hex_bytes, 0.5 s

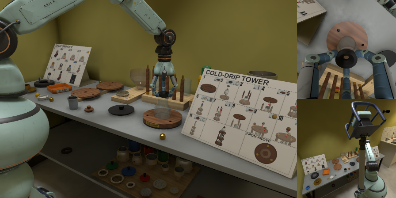R 72 332 1013, 0 100 0, -84 0 54, 50, tips 0 -33 146, 28 16 146, -29 16 146. Base. Camera 473, 0 34 94, 100 0 0

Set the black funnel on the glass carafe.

828822847800800800C14800800800800800800800800800800800800
